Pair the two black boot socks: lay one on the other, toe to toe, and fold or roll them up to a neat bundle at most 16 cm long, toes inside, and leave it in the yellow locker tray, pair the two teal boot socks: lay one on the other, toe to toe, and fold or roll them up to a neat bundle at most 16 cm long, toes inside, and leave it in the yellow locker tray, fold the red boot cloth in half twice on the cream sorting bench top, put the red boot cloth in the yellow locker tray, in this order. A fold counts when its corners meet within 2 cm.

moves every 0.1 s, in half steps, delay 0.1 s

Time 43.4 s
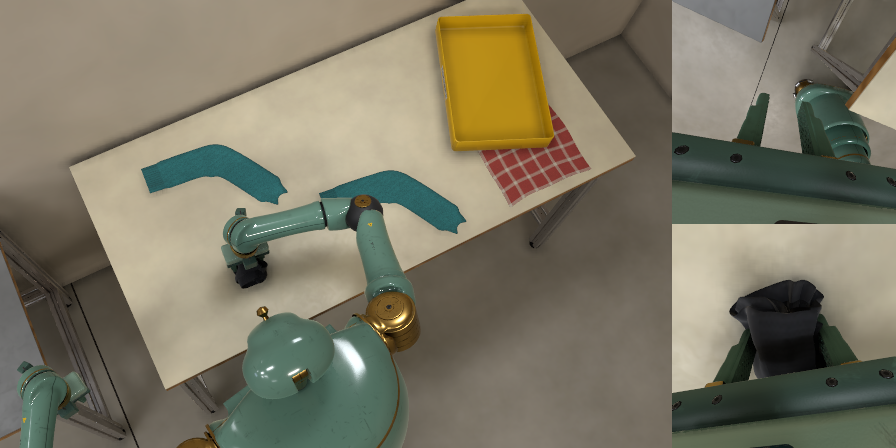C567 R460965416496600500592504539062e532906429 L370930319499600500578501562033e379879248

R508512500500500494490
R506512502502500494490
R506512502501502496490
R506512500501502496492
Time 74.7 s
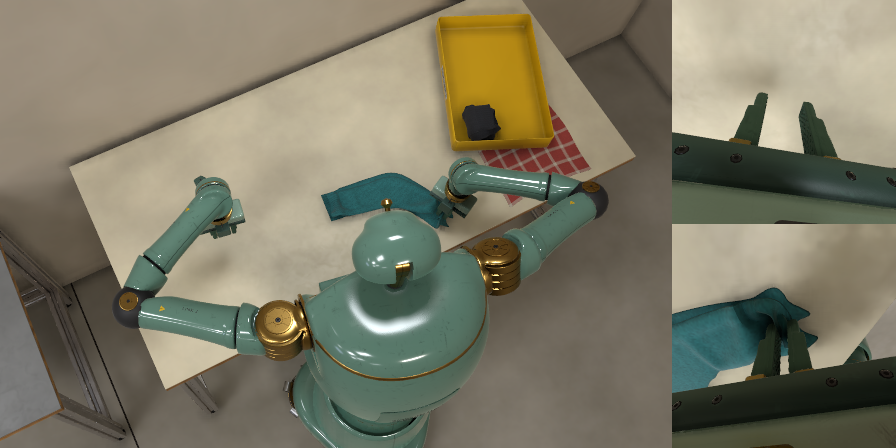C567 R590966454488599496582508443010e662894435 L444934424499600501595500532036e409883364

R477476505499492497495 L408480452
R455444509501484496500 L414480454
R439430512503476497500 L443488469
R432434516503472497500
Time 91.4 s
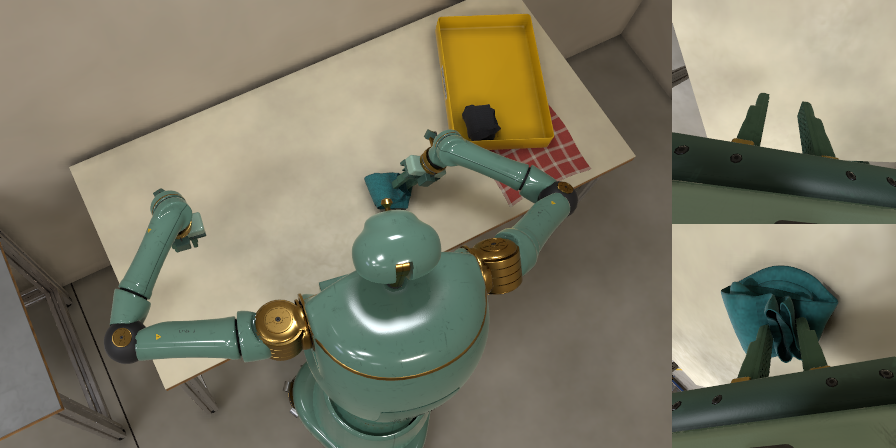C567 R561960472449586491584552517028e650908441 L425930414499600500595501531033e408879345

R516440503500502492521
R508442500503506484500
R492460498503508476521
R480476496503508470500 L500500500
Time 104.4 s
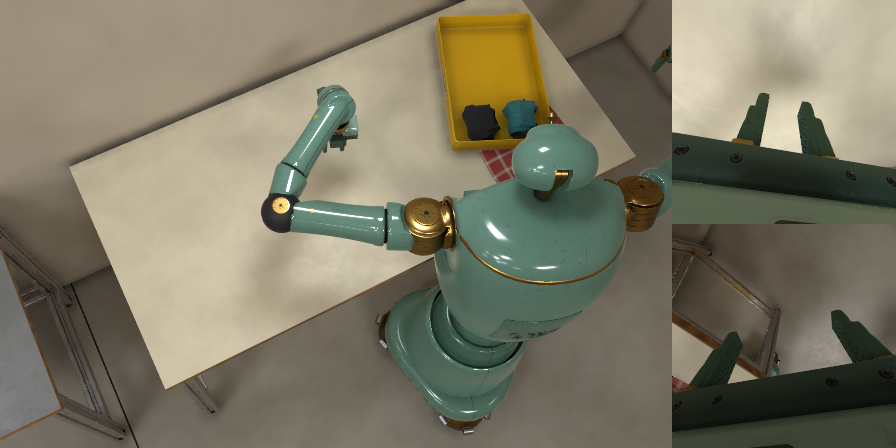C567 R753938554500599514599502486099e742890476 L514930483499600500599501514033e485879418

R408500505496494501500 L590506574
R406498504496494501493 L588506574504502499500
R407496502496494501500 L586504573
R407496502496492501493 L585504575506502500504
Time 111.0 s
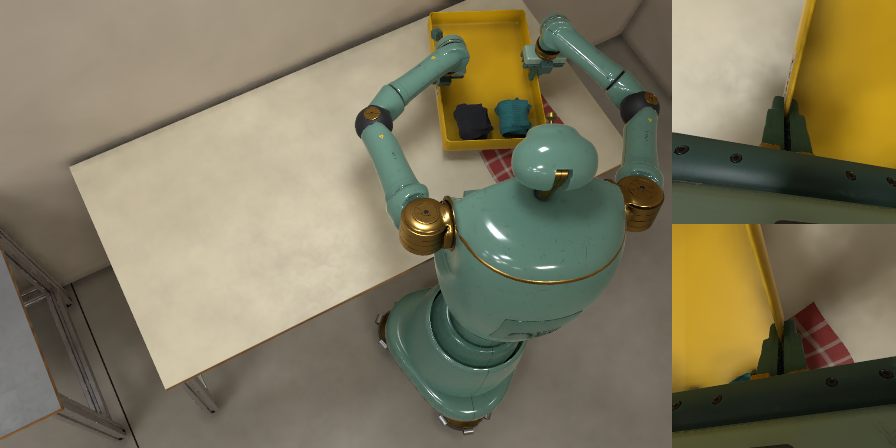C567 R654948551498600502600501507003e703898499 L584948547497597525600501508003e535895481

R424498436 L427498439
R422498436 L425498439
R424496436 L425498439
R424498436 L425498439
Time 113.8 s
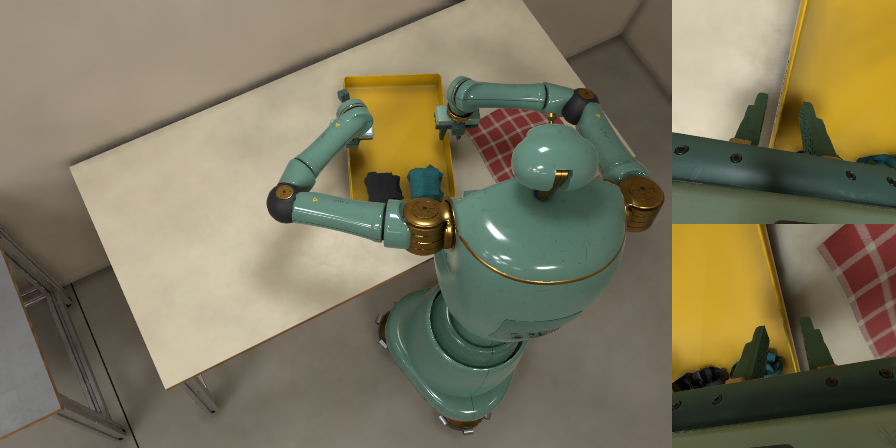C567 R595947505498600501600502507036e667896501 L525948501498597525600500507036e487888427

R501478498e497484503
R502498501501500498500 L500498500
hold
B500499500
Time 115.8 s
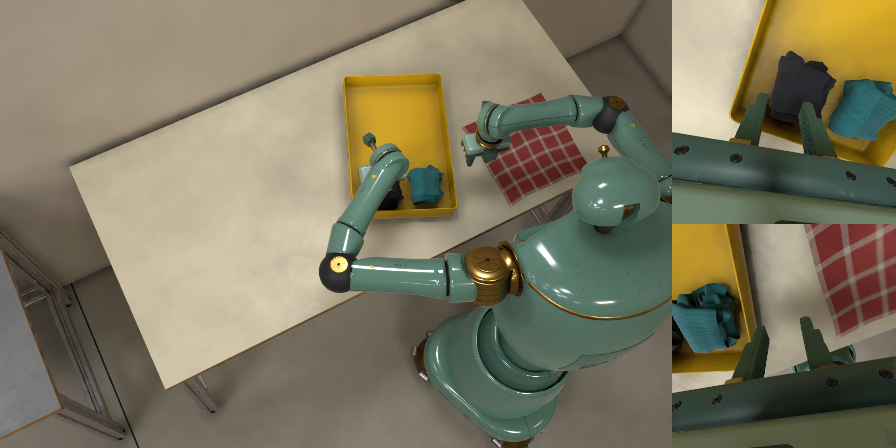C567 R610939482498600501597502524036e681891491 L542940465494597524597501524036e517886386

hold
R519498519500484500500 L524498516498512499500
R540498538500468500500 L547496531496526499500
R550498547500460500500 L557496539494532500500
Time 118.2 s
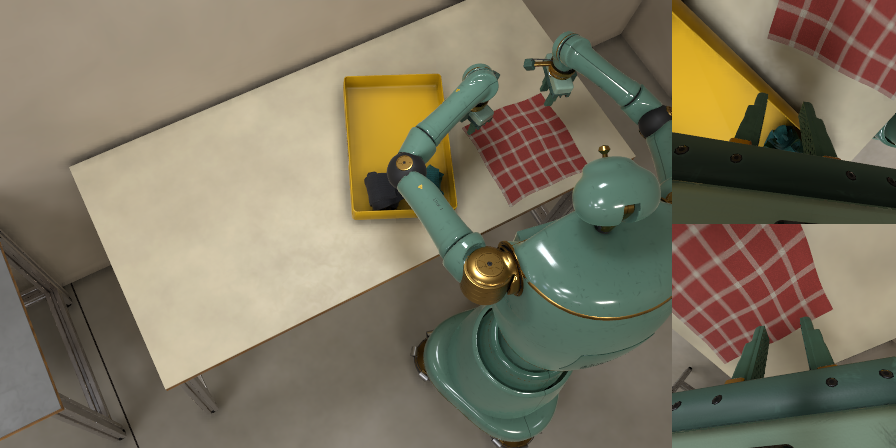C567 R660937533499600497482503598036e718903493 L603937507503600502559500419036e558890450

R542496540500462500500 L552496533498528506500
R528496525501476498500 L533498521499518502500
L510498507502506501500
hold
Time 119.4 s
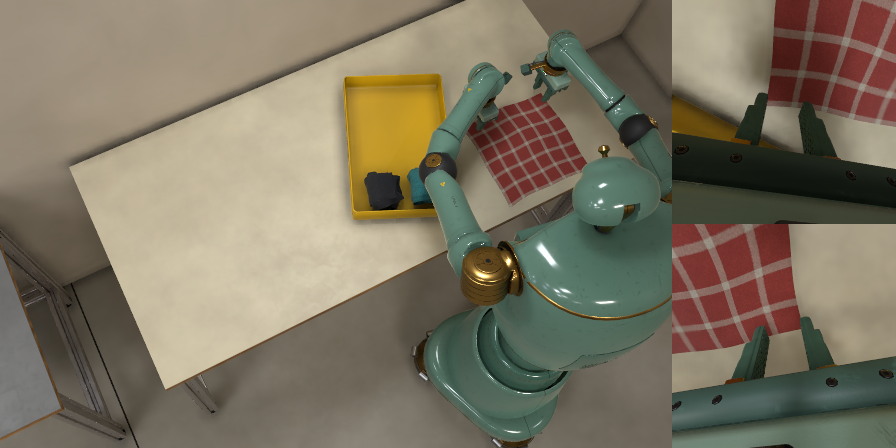C567 R662958546500600496456504590036e706911490 L614958521510599504543499410036e577902455

R496542501 L499540502
R502518494 L502518494
R505510491500500500492 L505506491502500501492
R505510491 L504506493500500500500
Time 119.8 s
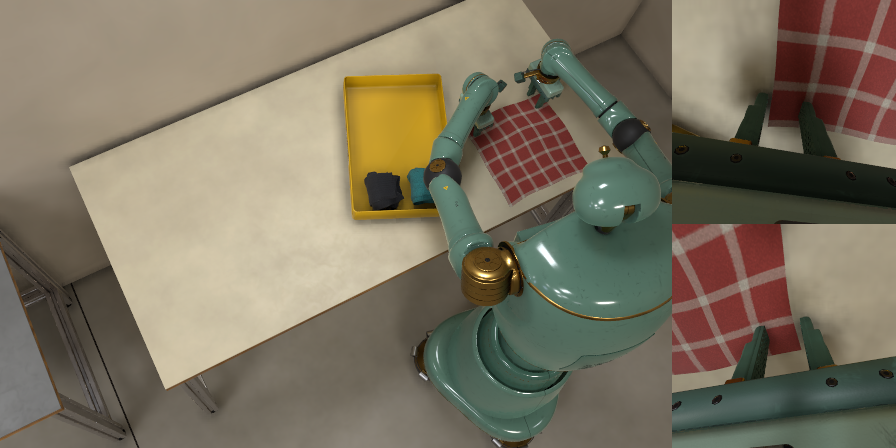C567 R661967547500600497456503590036e704913488 L614967522512599505544499410036e579906454

R505510491498500499485 L502506492498500499490
R507510490 L503506490
R507510490498500499492 L503506490498500499491
R508508488 L503504490
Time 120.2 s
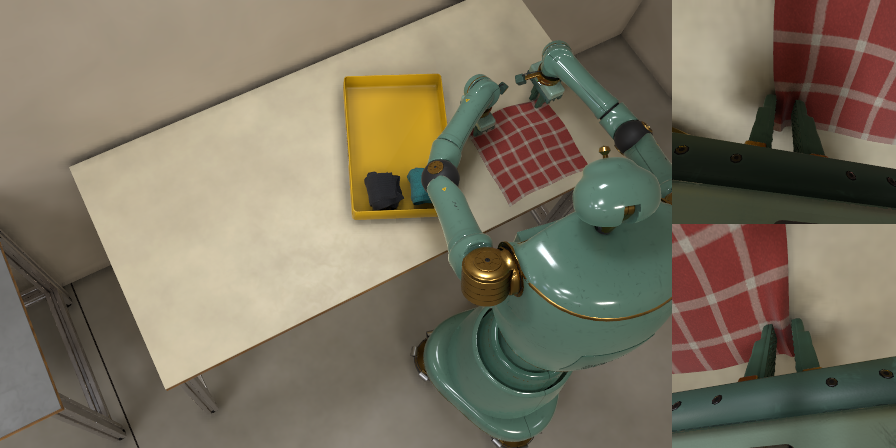C567 R662967545501600496456504590019e705915488 L615967520512599505544499410019e578907453

R505508491496500499500 L502504492496500499500
R504508493 L502504492
hold
L501504498
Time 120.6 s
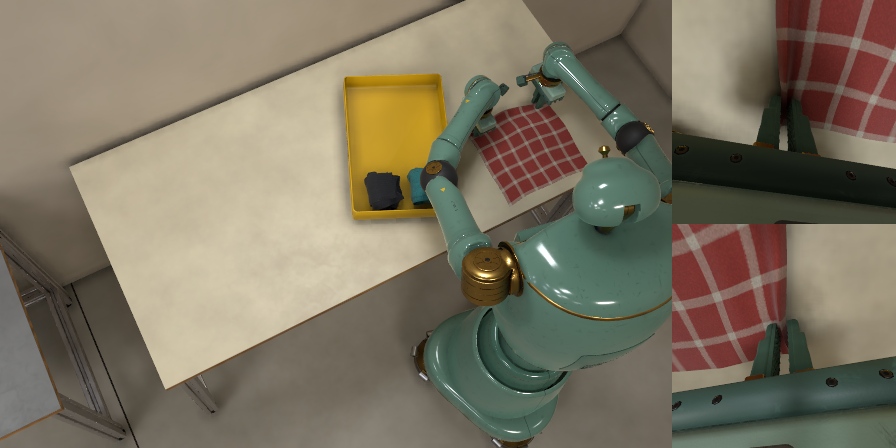C567 R663967544501600495456505589010e706915488 L616967519513599503543497410009e577907453

R503508497500500500495 L501504498500500500495
R503508497500500500495 L501504498500500500495
hold
L500504500
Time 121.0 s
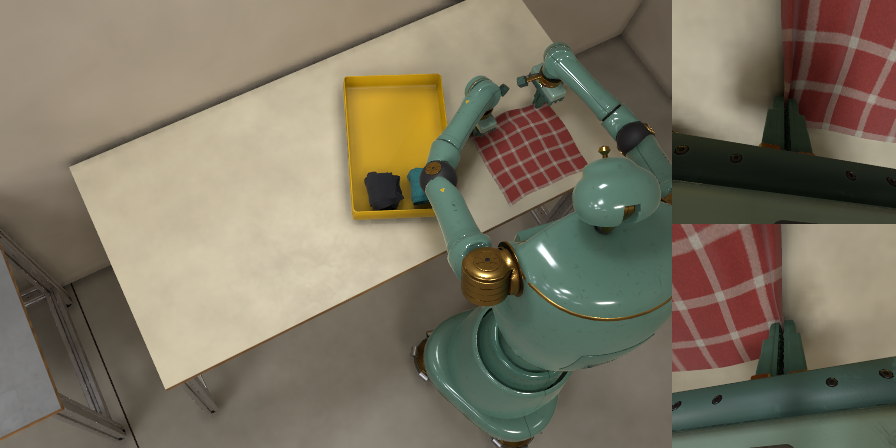C567 R663967544501600495455505589003e707916488 L616967518513599503543497410003e577907453

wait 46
R504504495 L503500497
R514480475 L514476477
R523454455 L522454457
R518458464 L518458464
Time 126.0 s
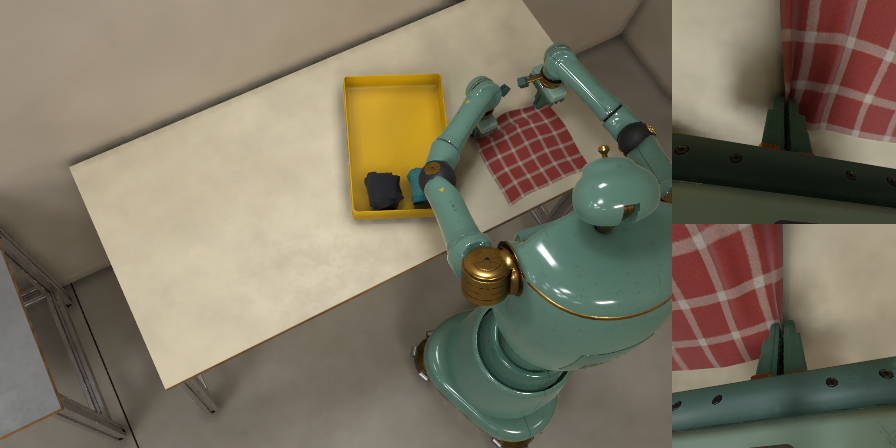C567 R664966542501600495456505589003e710917487 L617966517513599503543497410003e576907452

R509482484
hold
R500500500
hold
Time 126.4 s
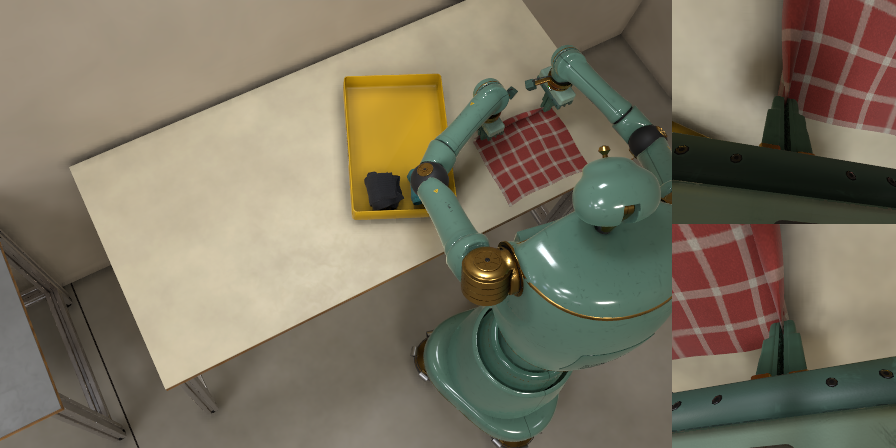C567 R666961537501600495456505589003e716917487 L619961512512599503543497410003e572906452

hold
hold
R512472474 L515472473
R526444450 L528442446502500501500
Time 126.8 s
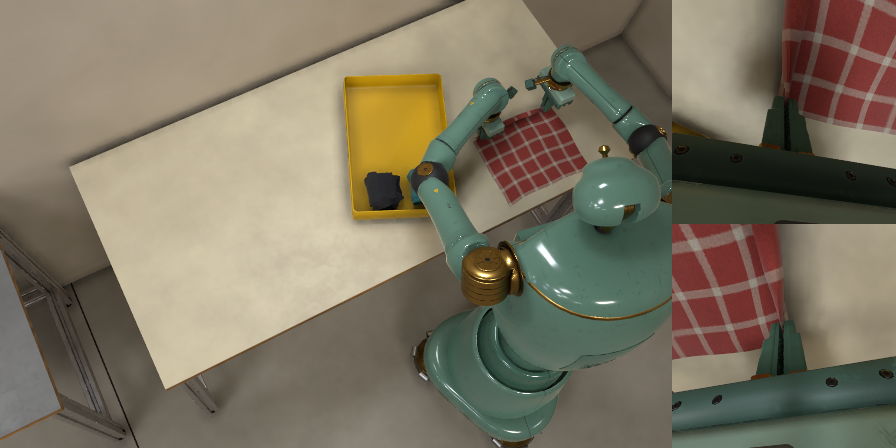C567 R666961537501600495456505589003e715917487 L619961512513599503543497410003e572906452

R532434437502500501500 L534430433
R532440437 L534438433
R530460438 L532458437500500500500
R530482438498500499500 L532480437
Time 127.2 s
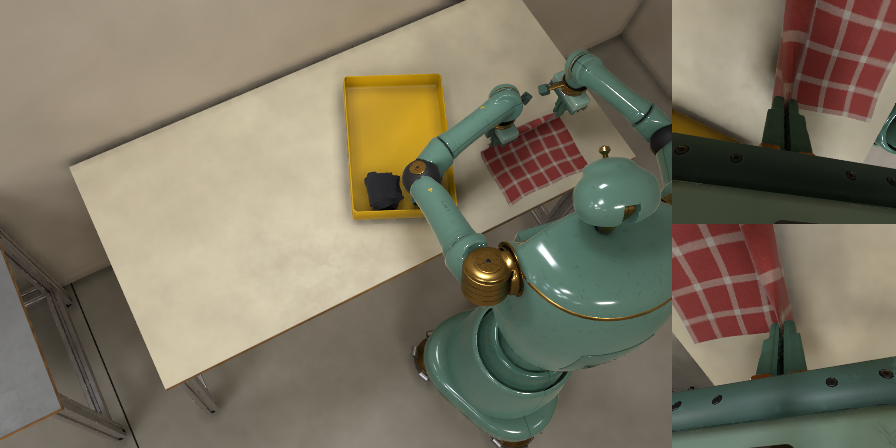C567 R672948526501600497456503590003e729912487 L626948500512599505543499410003e565901451

R531508436e551508476 L536508434
R532530437499500502500 L535530436499500502500
R532550439 L533552435
R531556443500500500500 L531558441500500500500
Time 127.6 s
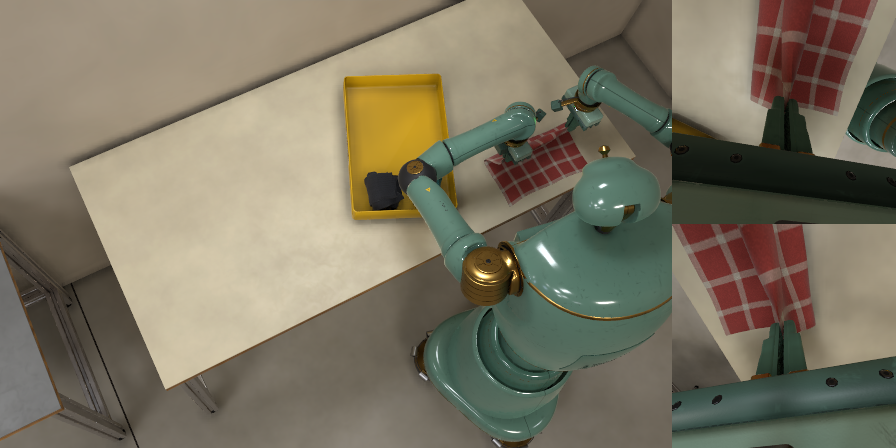C567 R678949513500600497456503590003e741913482 L633949487512599505544500410003e564902450

R518536462 L519540460
R507512485
hold
hold
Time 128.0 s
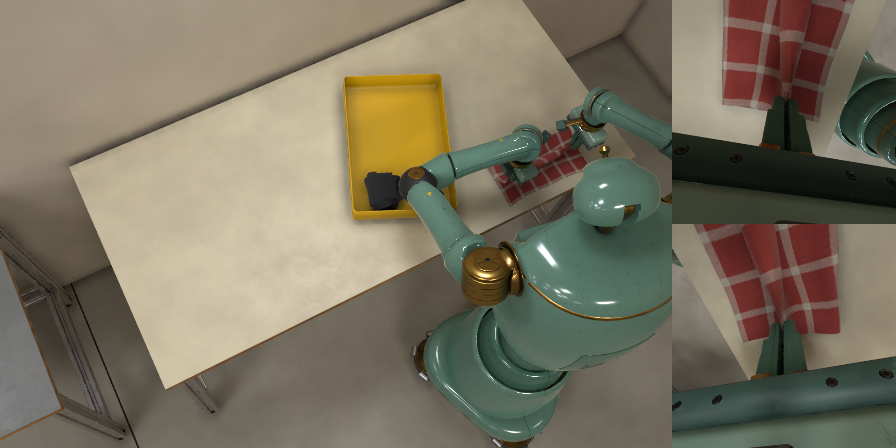C567 R682957505500600497456502590003e747918476 L637957479511599506544500410003e564907448

hold
R510516480 L510514482
R522532463 L520530464
R530538453e533524456 L525538453502500501500
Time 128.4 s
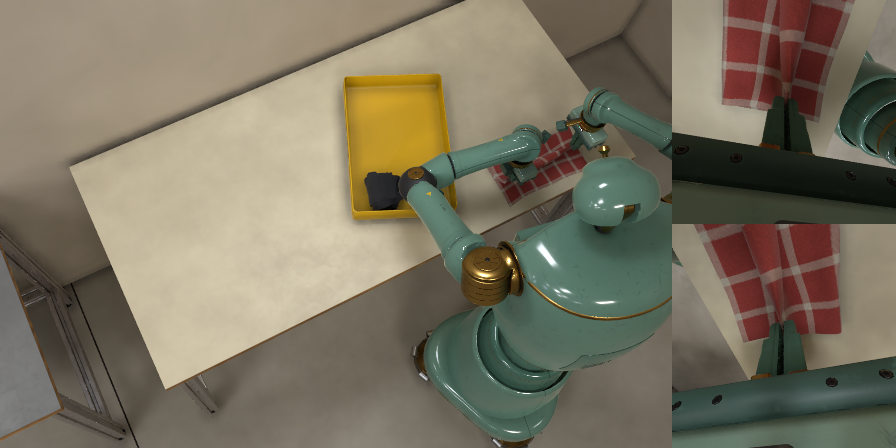C567 R683958504501600497456503590003e748918475 L637958478512599505544500410003e565908448

R526534456502500501509 L522534457502500501509
R515522471 L513522473
hold
hold
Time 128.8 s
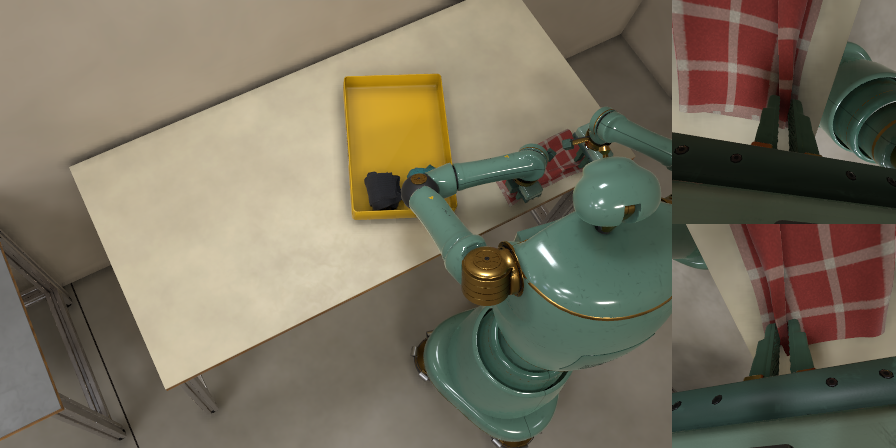C567 R688965496500600498456502590012e754922467 L642965470511599506544501410012e567913446

R503500497500500500512 L501500496500500500513
R510498482 L508500482
R517498466500500500513 L517500466500500500512
R520498458 L521498459e512508502
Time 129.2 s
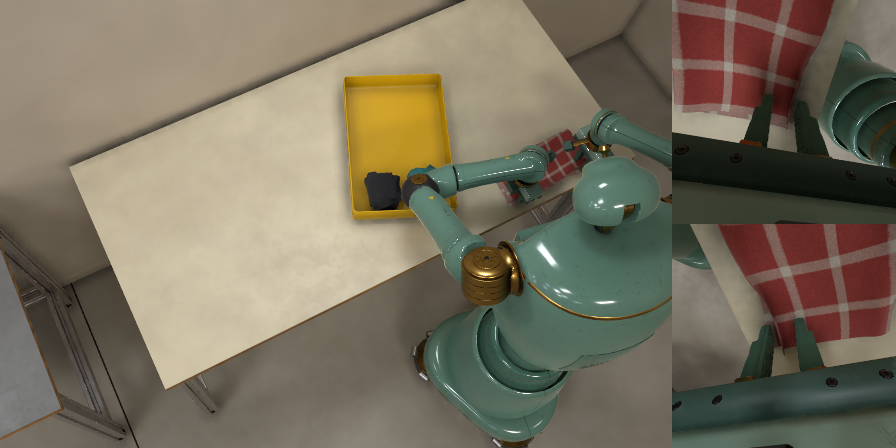C567 R689965494500600498456502590024e755922466 L642965468511599506544501410025e567913446

R521496459498500499503 L519494460500500500503e512506502
R517474466 L515474465
R512450476 L510450476499500502500
R502430501500500500500 L499432497496500507500
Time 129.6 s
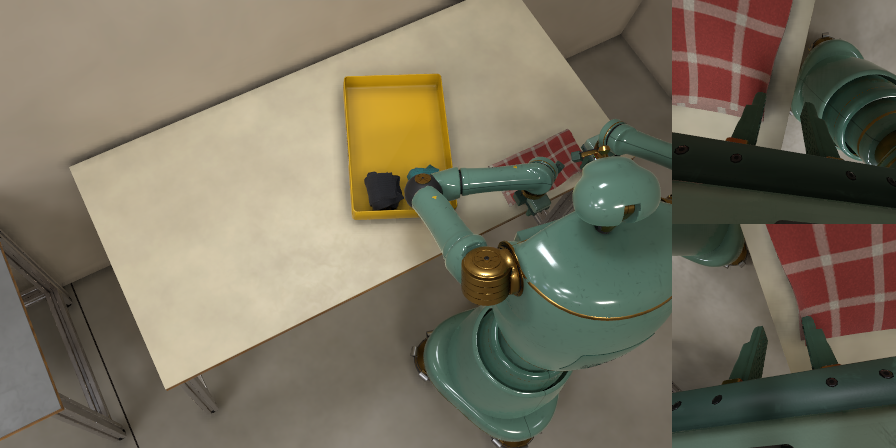C567 R693963486500600498456502590040e761918463 L646963460511599507544501410040e569913447

R493420523 L486422519494500511500
R486418538 L479418533491500514500
R485424539e478462543 L477424535491500514500e509422524
R492452525 L486452523495500509500
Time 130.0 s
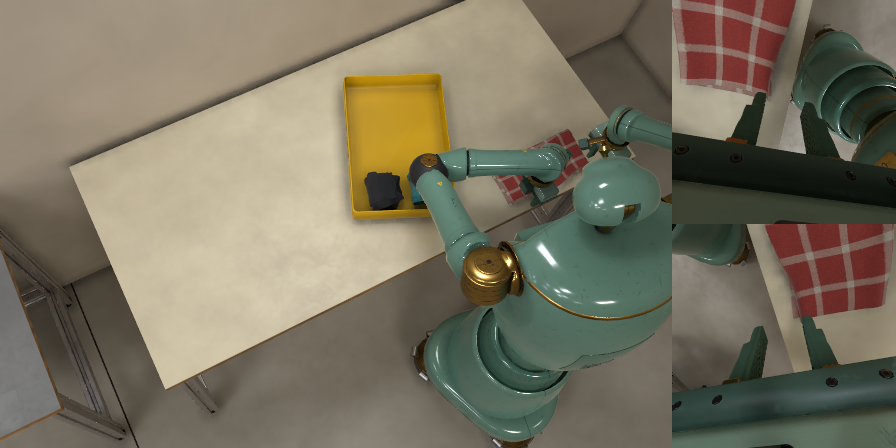C567 R692947489500600498456502590040e761908471 L644948463504600503544501410040e570897454

R498482508 L496482507
hold
hold
R497542516496500499480 L491542516496500499481
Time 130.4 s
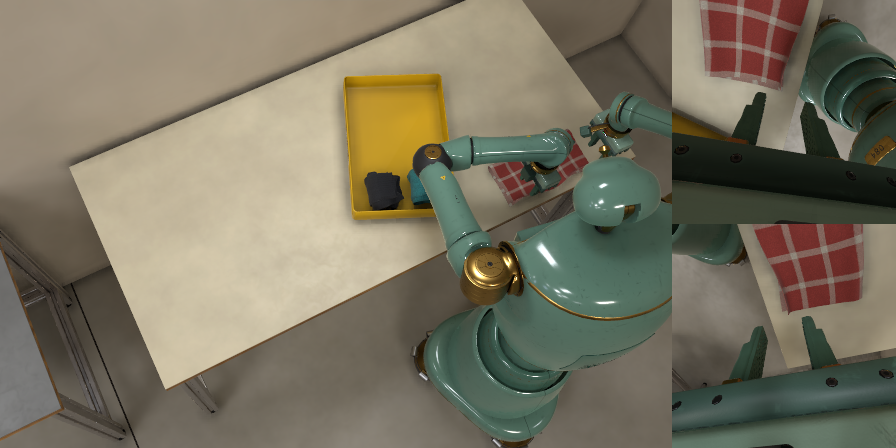C567 R691941492500600498456502590040e759905474 L642941465501600501544501410040e571891456

R494584532492500498467 L482584532492500498467
R494606538491500495500 L478606535490500497500
R496602532493500496500e467570479 L482600530493500496500e499586468
R499578516e474558477 L491578516497500497500
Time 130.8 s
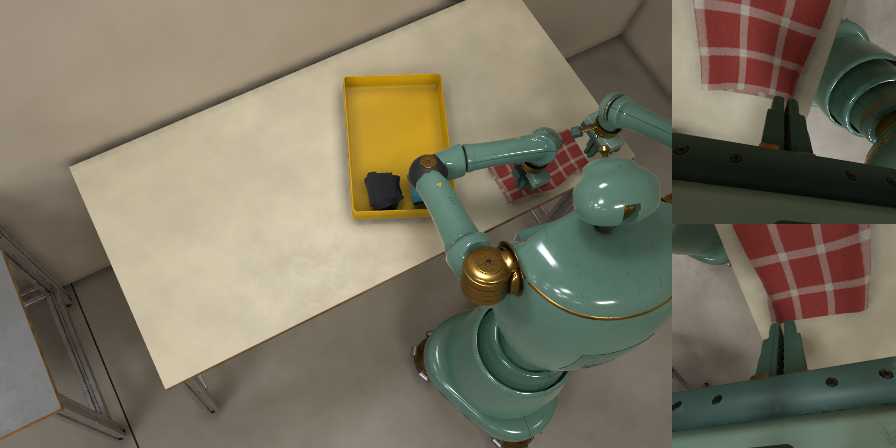C567 R690955498502600493456508589004e755914472 L640955471502600496544496410003e570902452

R499550504 L497552503
R502524492506500502500 L504524493506500502500
R507510483510500503519 L507508483510500503519
R511506478508500502500 L509502480508500502500
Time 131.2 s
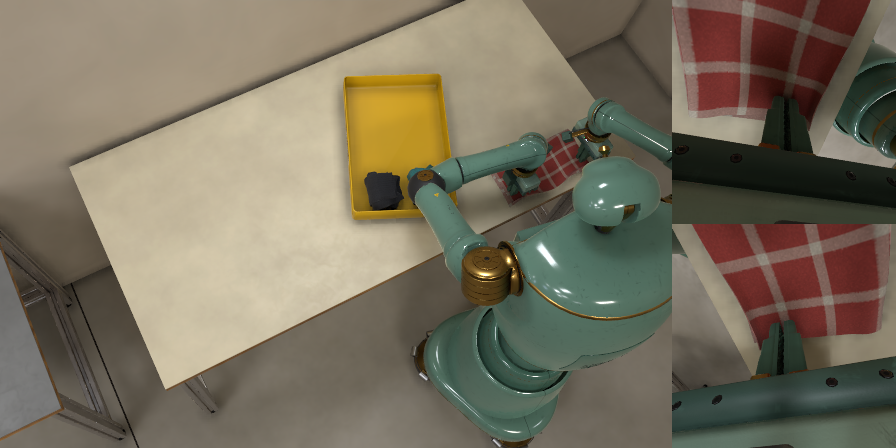C567 R690967500502600492456508589004e752923468 L639967472503600495544495410003e571912449

R511506478503500503538 L510502480503500503534
R510506480 L510502480501500503500
R510506480500500500518 L509502480502500501518
R507506483
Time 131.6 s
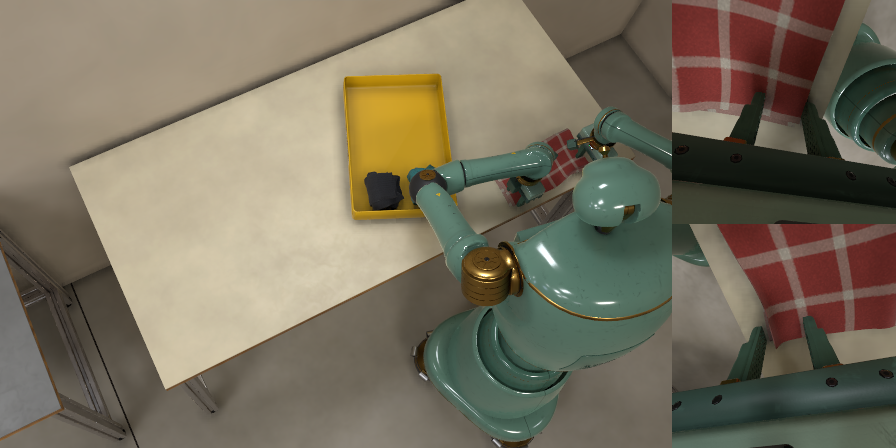C567 R692967496500600497456503590042e756923464 L641967468500600500544499410042e571912449

R502500492 L502496494
R501472496 L501468498
R499438497 L503436499
R495418496500500500500 L503416499
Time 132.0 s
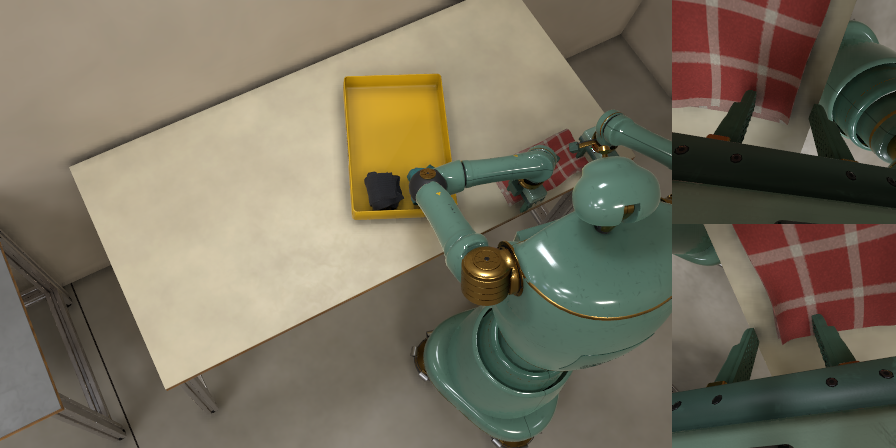C567 R693965494500600497456503590060e758921464 L641965466501600500544500410060e571910450

R490416497500500500495e499452537 L501416498500500500495e500438521
R486416498500500500500e492452539 L503418497e502438520
R484422497 L505424497501500503500e505438518
R490452497500500500500 L503452499
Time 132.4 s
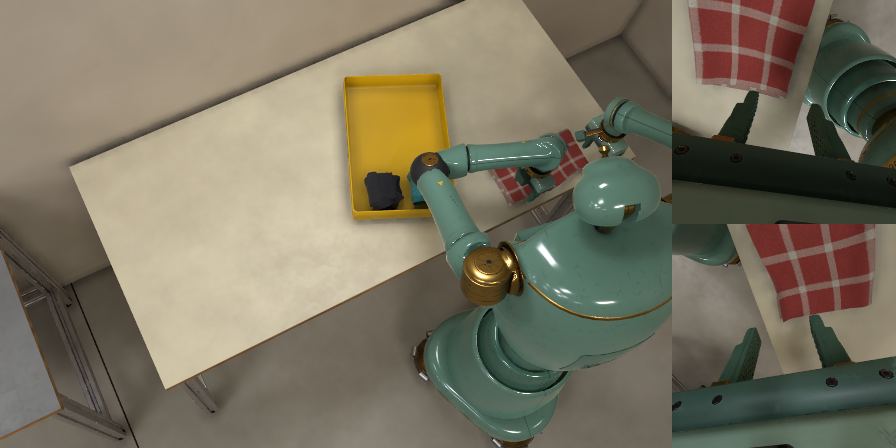C567 R691947494500600498456502590055e758911472 L642947466501600501544500410055e571897454

R497482497
hold
hold
L501498498
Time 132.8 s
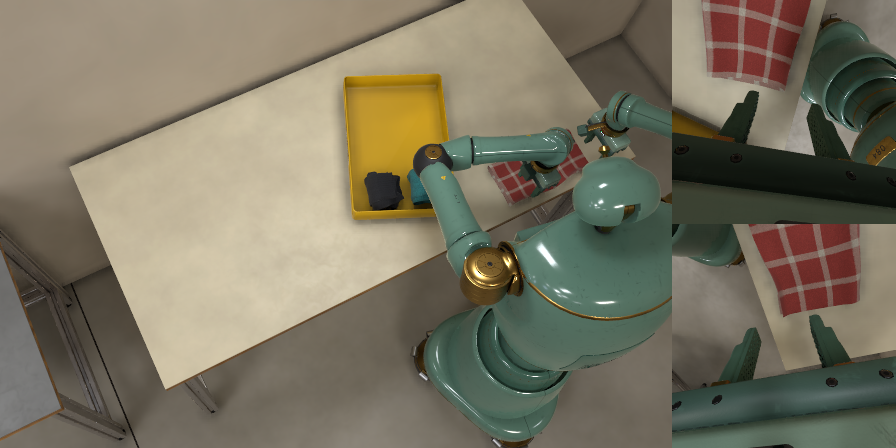C567 R690941493500600498456502590055e757906475 L642941466500600501544501410055e571891456

hold
hold
hold
R479500493500516500503 L454496494500484500503
R461502485500534500497 L409492488500468500496
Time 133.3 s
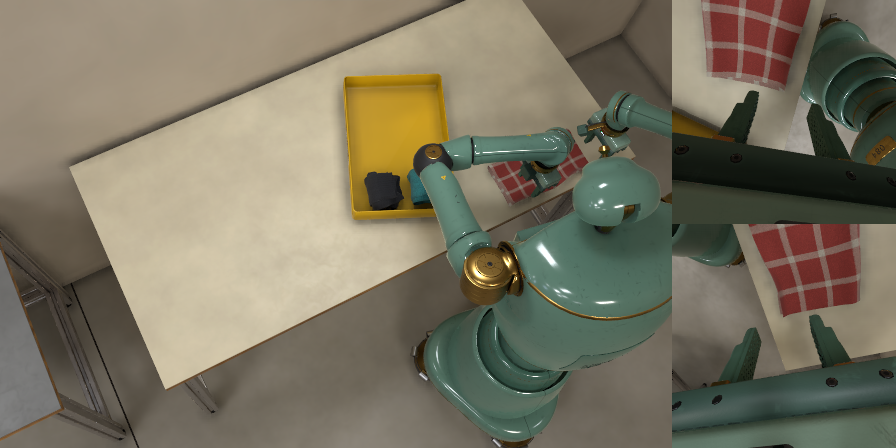C567 R690941493500600498456502590055e757906475 L642941466500600501544501410055e571891456

R451502482500542500500 L386488483501460498500e394484450
R451502482500542500500 L388488484500460500500e397486442
R454502486502542501500 L392490483498462499500e403486434
R454502486500542500496 L392490483497462501495e408484427
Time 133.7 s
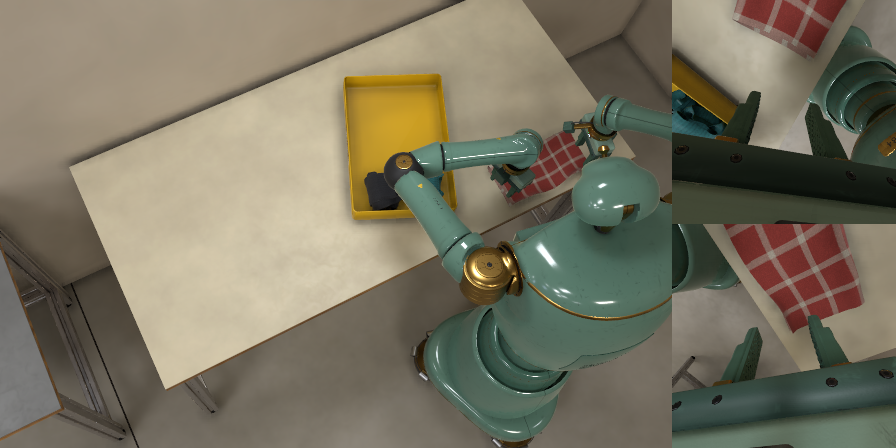C567 R681942490500600498482502598052e750906480 L621939463500600502565501424051e551888447

R453500483500542500500 L388490482499460502500e415484419
R453502483500540500500 L386490481499460502500e419484410
R452502485500540500500 L388488482500460500500e428486404
R452502485499542502497 L390488482500460500496
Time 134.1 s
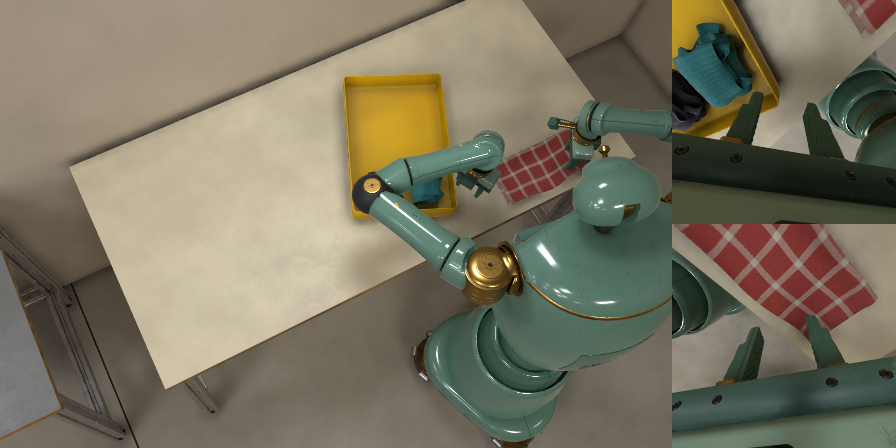C567 R671943487499600498513502599048e741904486 L599937460500600501584501445046e533885430

R453502483499542502507 L388488482497460501500
R453502483500540500500 L388488484497462501500
R453502483500540500500e452496514 L388490484499462502500
R453502483500542500496e452496512 L390490482499460502496
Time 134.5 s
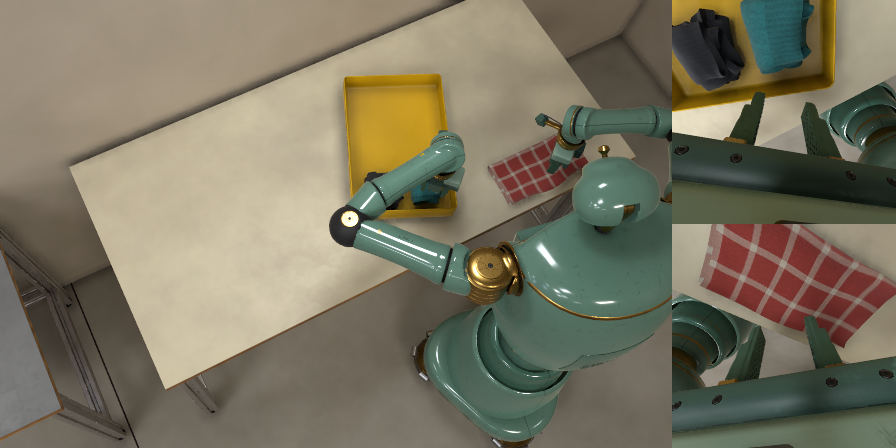C567 R661943484499600499542502591045e731902491 L575935457500600501596500471042e521882409

R455502484502542501500e455494511 L390490482499460502500
R454502486502542501500e455492511 L390490482499462502500
R454502486499540502500 L390490482499462502500
R454502486499540502497 L390490482500462500495
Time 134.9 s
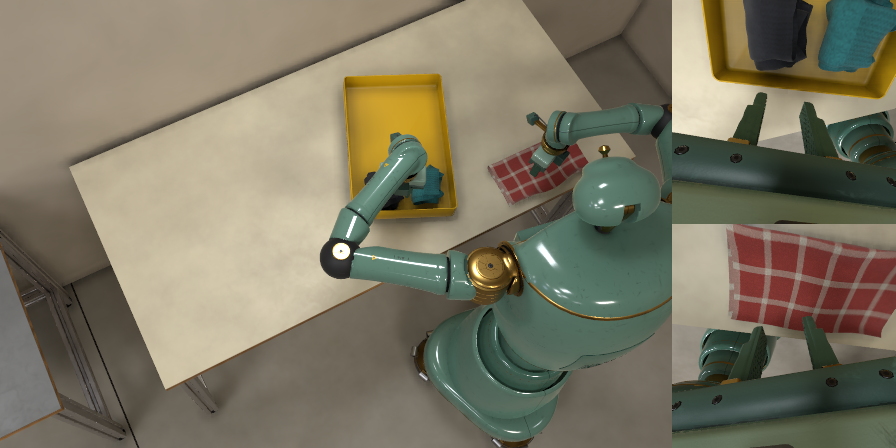C567 R651944481499600500568501574041e720901493 L552933453500600500600500500038e517880390

R454502486500542500500 L390488482500462500500
R456502486500538500500 L397488482499464502500
R471502491499524502500 L437492488499476502500
R491500495 L478498495
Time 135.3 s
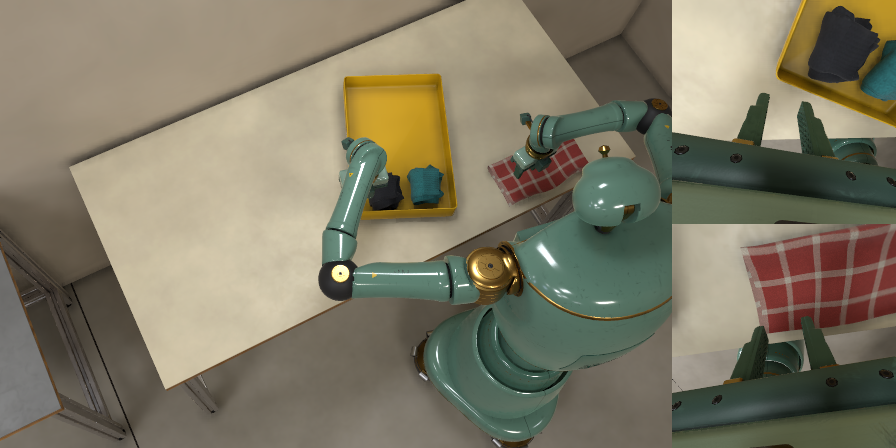C567 R642945478499600500586501550038e710898495 L529931450500600500596500527033e517879379

hold
hold
hold
hold
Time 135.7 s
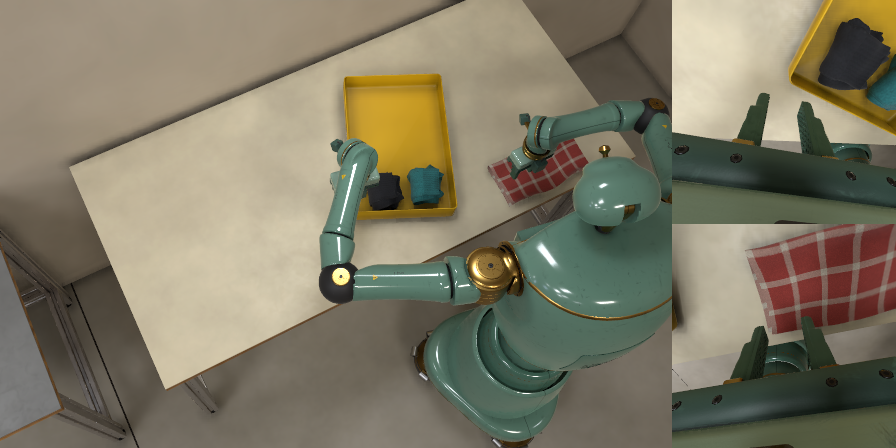C567 R640945477498600500588502547038e709898495 L526930449500600500595500531033e517879378

R494538486503500497500e484530491 L502498501
R488576471504502493500e470554482
R489592469504502493500e472564475
R492584479504502495500e485560474
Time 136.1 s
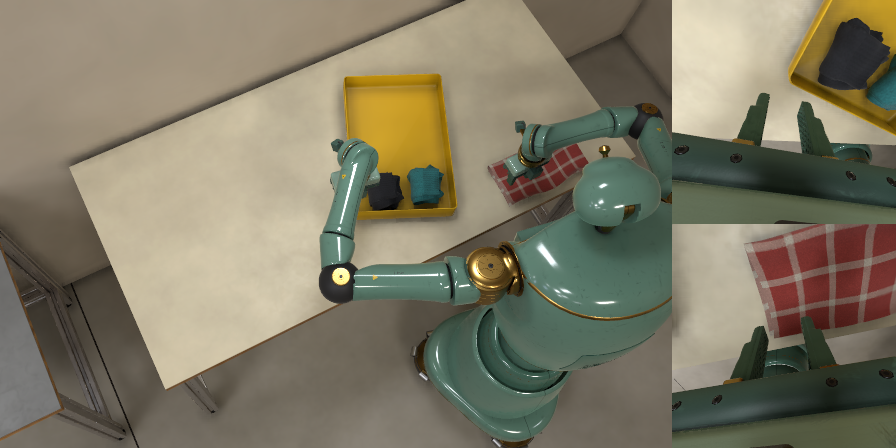C567 R639953474501600501588499547038e706904493 L526930449499600500595501531033e517879378

R498564487
R501542496
R504520501
R510508503501500498491
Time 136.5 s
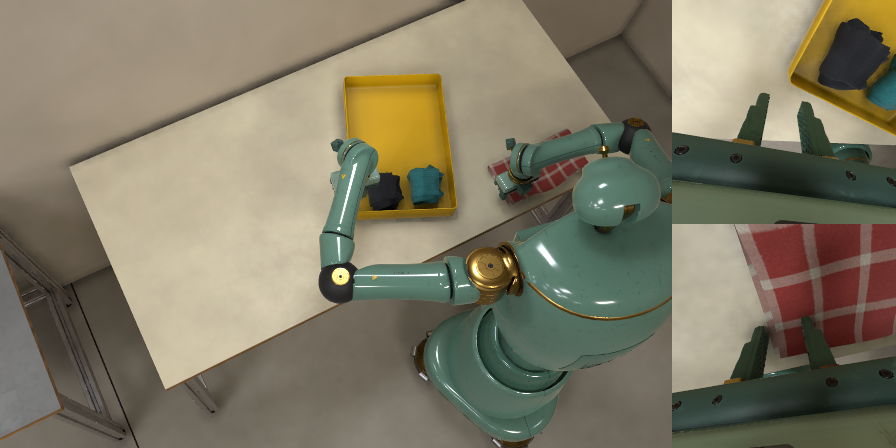C567 R638967471503600502589496546038e704914489 L526930449499600500595501531033e517879378

R513506504502500494500
R515506507504500493490
R517506507505500491500
R517506507506500489490
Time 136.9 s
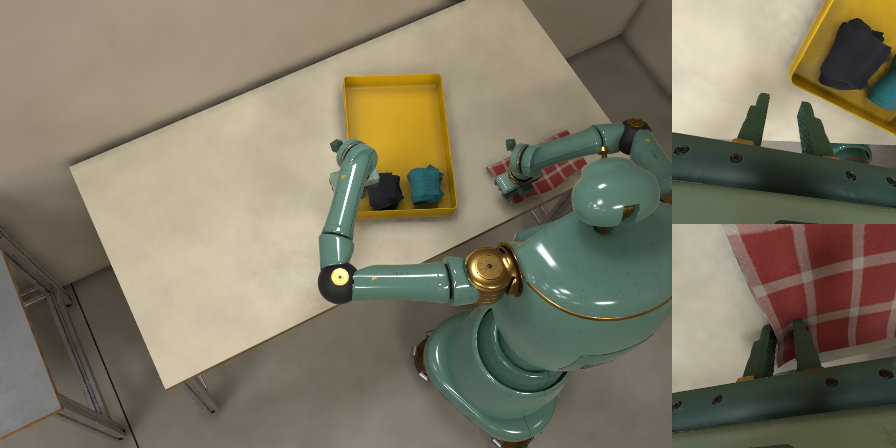C567 R639967472504600504589495546021e705913489 L526930449499600500595500531033e517879378

R516506509506500487500
R516506509506500487494
R514506509505500491494
R511506504502500494500
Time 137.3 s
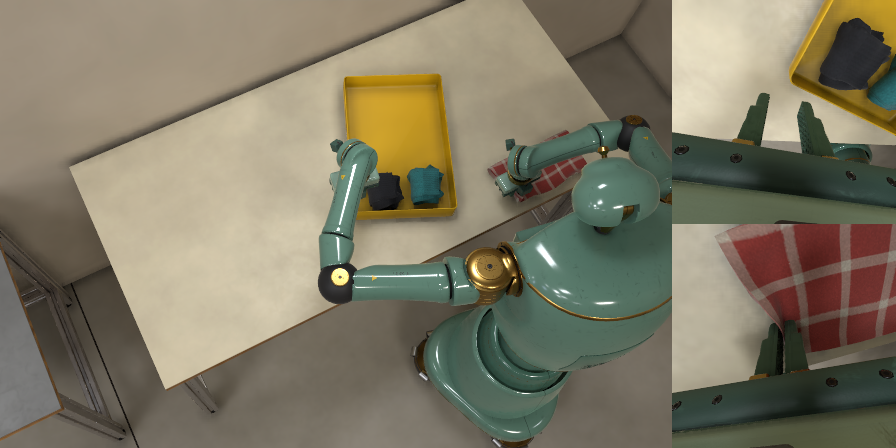C567 R641967473511599507588487545005e702911490 L526930449499600500595501531033e517879378

hold
hold
R508506502
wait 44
R511502506
R531478516
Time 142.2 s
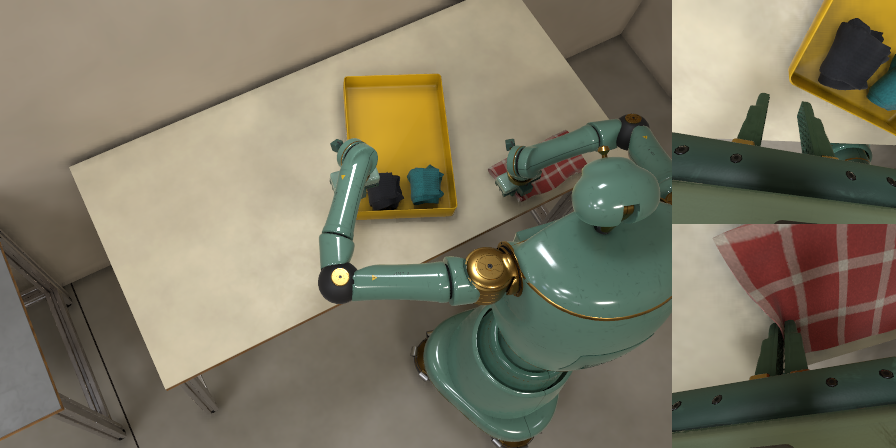C567 R641967473512599507588486545004e702910490 L526930449499600500595501531033e517879378

R547454523
R535460515e532472512
R513482504
R502496501
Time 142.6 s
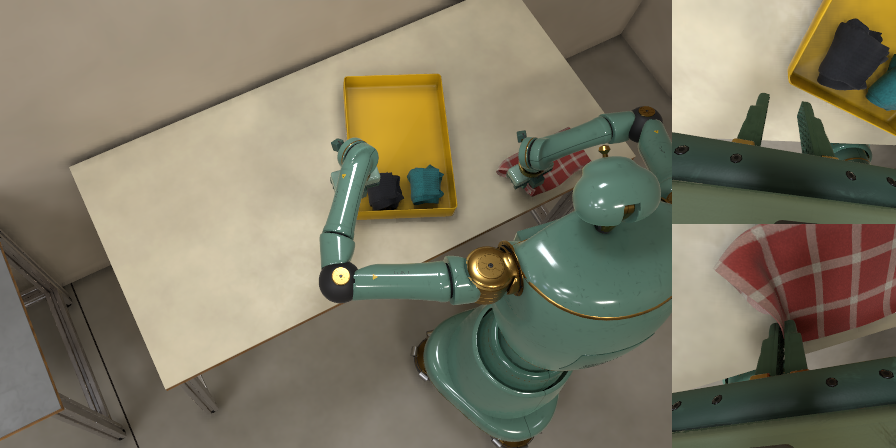C567 R648961476513599508588485545004e708905493 L527930449499600500595501531033e517879378

hold
hold
hold
hold
hold
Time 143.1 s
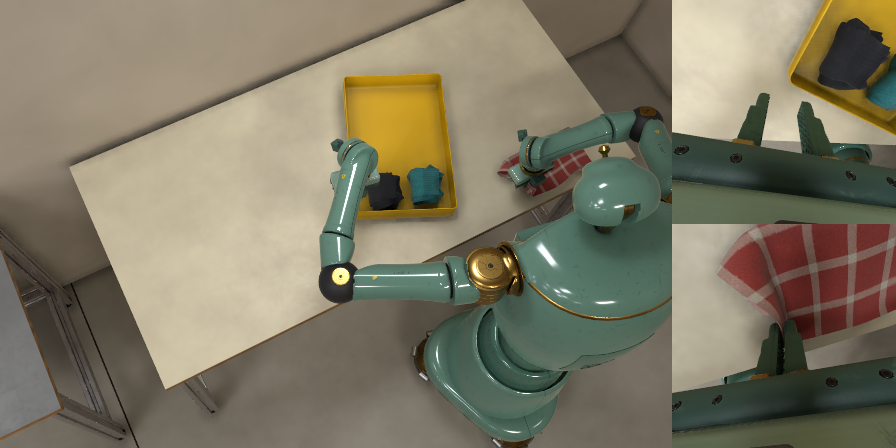C567 R648960476513599508588485545004e708905493 L526930449499600500595501531033e517879378

R503500499
hold
hold
hold
R527468515494500513500
